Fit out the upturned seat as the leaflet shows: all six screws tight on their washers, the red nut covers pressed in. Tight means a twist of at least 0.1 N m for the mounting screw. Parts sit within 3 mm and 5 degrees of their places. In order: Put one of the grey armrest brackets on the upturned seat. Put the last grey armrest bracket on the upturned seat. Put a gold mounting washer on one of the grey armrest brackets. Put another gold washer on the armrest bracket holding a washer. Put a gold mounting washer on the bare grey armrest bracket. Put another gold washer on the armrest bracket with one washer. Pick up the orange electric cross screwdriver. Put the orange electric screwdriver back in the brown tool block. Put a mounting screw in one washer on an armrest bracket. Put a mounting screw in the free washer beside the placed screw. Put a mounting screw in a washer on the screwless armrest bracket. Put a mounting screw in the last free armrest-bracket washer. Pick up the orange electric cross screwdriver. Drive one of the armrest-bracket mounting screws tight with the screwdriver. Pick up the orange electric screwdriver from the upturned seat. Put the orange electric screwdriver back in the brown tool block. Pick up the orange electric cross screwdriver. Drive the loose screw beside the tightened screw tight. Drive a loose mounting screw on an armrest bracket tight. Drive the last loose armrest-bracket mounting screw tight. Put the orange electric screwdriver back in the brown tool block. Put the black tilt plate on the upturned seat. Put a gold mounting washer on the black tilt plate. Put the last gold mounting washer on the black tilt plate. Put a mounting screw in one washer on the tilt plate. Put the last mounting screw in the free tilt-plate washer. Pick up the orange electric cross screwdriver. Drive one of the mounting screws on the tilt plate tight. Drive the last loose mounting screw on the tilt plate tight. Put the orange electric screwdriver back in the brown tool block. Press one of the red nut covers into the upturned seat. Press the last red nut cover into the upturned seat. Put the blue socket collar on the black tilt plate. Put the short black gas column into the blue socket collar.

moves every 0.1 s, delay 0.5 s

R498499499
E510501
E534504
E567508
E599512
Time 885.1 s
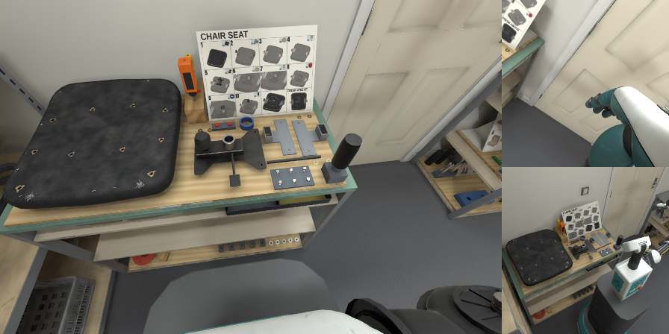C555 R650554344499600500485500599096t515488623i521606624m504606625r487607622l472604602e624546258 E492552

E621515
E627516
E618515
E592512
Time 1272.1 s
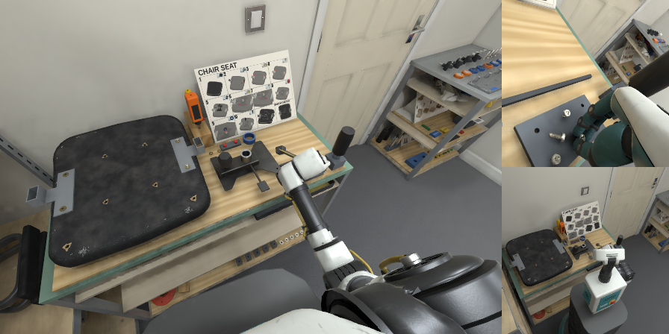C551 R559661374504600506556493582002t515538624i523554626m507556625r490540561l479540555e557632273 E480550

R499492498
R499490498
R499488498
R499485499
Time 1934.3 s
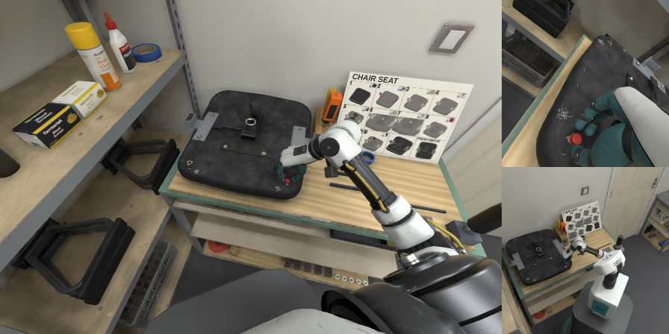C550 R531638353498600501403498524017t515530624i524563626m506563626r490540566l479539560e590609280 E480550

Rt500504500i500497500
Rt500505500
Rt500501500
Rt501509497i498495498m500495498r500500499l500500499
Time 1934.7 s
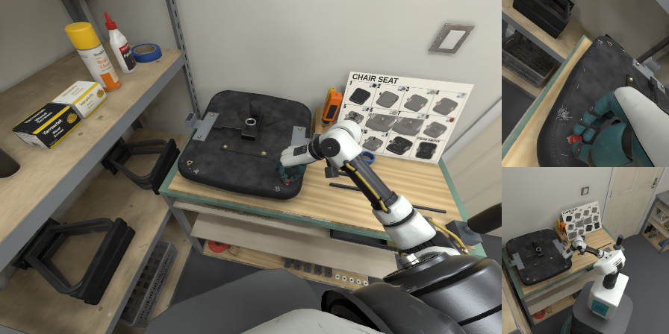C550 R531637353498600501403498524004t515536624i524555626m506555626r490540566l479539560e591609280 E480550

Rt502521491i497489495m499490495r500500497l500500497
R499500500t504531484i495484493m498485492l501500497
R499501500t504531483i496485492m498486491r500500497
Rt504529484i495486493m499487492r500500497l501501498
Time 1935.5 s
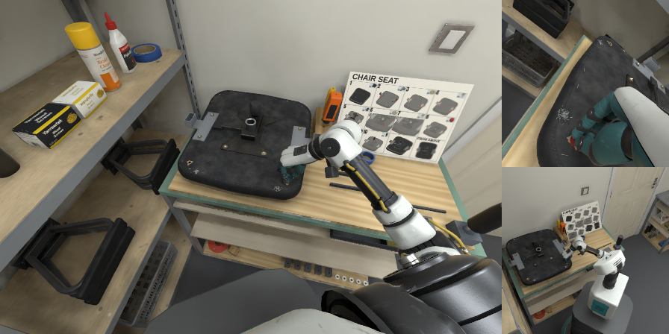C550 R531638353498600501403498524000t515544623i525549625m506548624r490540563l479539557e591609280 E480550

R499500499t504523487i496489494r500501498l500501498
R499500499t503520489r500501498l500501498
R499501499t503516491m500495498
Ri498490495m500498499r500501499l500501499
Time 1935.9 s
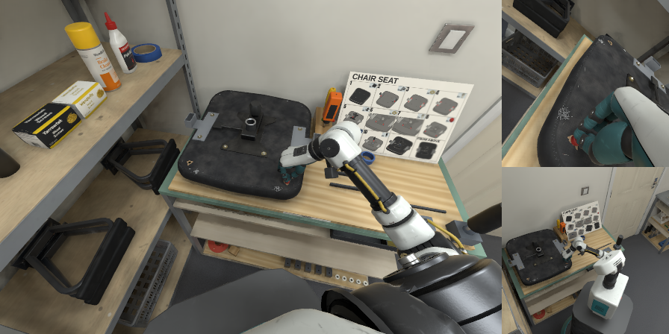C550 R531638353498600501403498524000t514548622i521549625m505547623r490540560l479539555e591609280 E480550

R499500500r500501499
R499500500t504510493r500501499l500501499
R499500500t504509494i498494497
R499500499t504507495
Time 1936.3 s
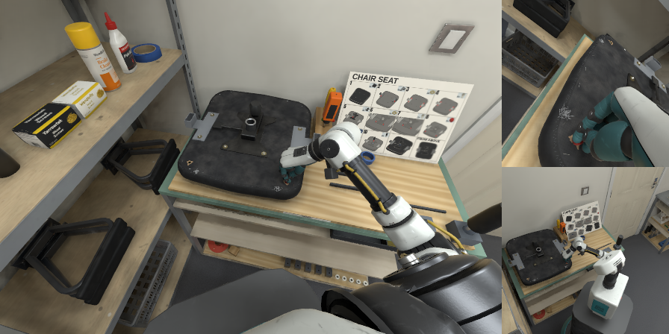C550 R531639353498600501403498524000t514558617i521544622m505539618r490541557l479541552e591609279 E480550

R499500499t503506496
R499500500i498496498
R499500500
R499500500
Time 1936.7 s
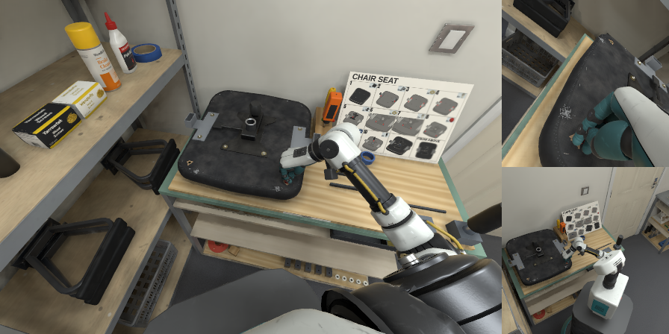C550 R531639353498600501403498524000t515563615i521541621m505537618r490543556l479542551e590609279 E480550

R499501500
R499501500
R499501500t502503499
Rt502502499
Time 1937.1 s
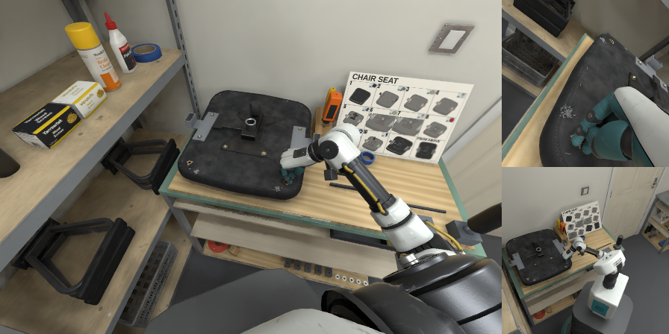C550 R531640353498600501403498524000t516564614i522540621m505537618r490543556l479542551e590610279 E480550

R499500499
R499500500t502500500i498498499
R499500500t502499501m500500501
Rt503500500i498496498m500500501
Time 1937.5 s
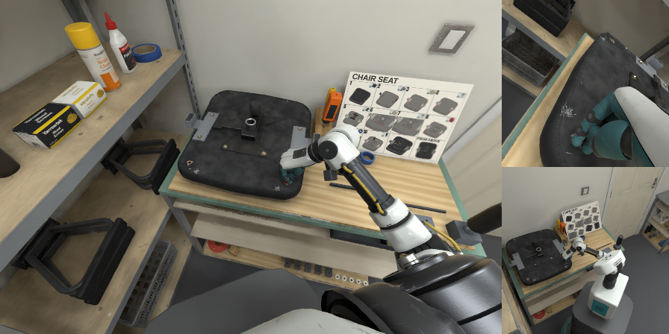C550 R531641353498600501403498524000t516567612i522540621m505537617r490543556l478542551e589610279 E480550

hold
Rt503499501i499496498m500502501l500500501
Rr500500501
Rt504502499i499495497m500501500
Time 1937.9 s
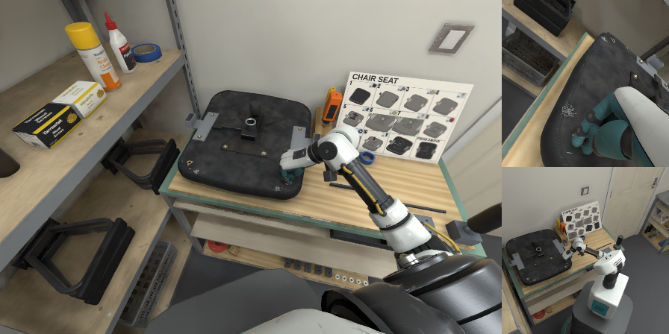C550 R531641353498600501403498524000t515568612i522540621m505537617r490543556l478542550e589610279 E480550

Rt505503498l501500500
Rr499500500
Rt504502499i499498499
hold
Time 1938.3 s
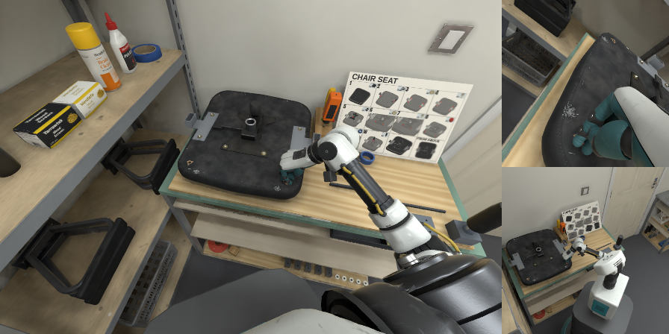C550 R531641353498600500403498524000t514567612i520540621m505536617r490543556l478542551e589611279 E480550

R498497500i500499500r500501499
R498496500
R498494501
R499492501
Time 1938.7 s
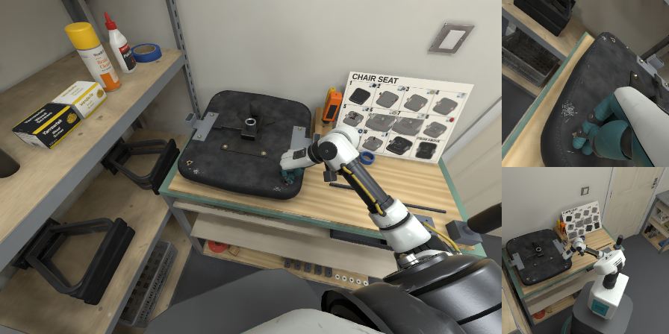C550 R531641353498600501403498524000t515567612i520537619m505537617r490543557l478542551e589610279 E480550

R499489500t503500501i498498499
R499488500
R499489500t503499501i498497498m500500501
R499490500t504501499i499494496
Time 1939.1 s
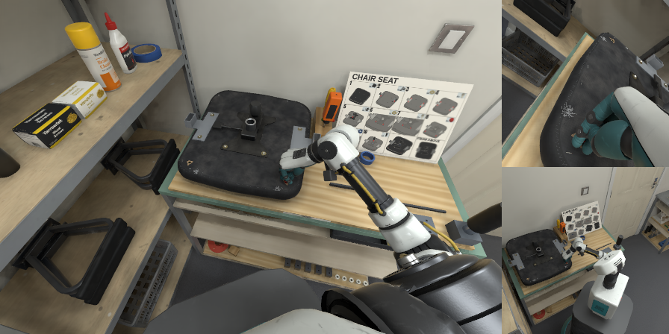C550 R531641353498600501403498524000t515567612i521539621m505537617r490543556l478542551e589610279 E480550

Rm499500500
Rt504502499m500499499
Rm500499499
Ri500496498
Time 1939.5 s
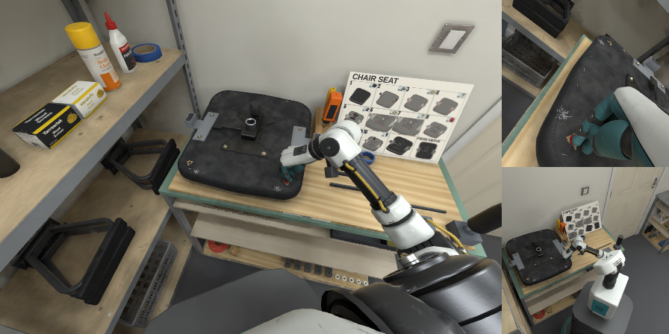C550 R531637353498600501403498524000t514567612i521541622m505537617r490544556l478542551e591609280 E480550

hold
Rt508502500i501502501m500501501
Rt522506497i504526508m501520511r500496507l500499501
Rt535514489i508562504m501560515r499500538l501496515
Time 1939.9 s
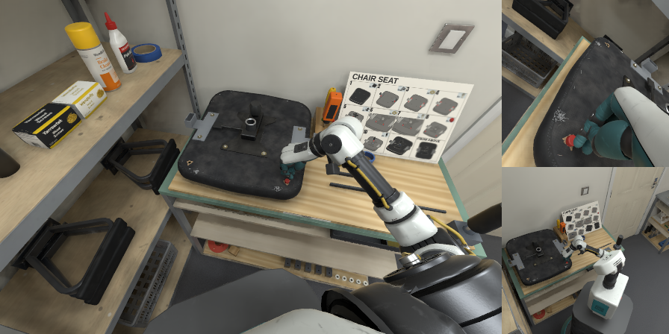C550 R531635354498600501403498524000t515567612i519539620m505537618r490544556l478542551e591607281 E480550

Rt541521479i507590484m501592498r496539563l495513545
Rt538525470i505587474m499590478r493596541l484556548
R499498500t534523468i501580475m498560470r493601504l480583518
Rt532517473i498571474m498519488r497556487l483562496
Rt527509482i488558478m499503498r500513492l493525489
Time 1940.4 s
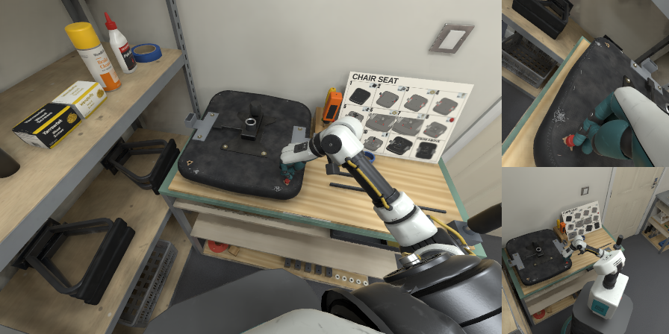C550 R531635354498600501403498524000t517569612i521545623m505541621r490542557l478542551e591607281 E480550

Rt516497495i470500505m499477514r501491507l497504496
Rt499481506i484454523m500427512r502451514l502482509
Rt488467508i491423519m502403478r505413490l513440504
Rt476456500i496435508m502425455r506418460l518427479
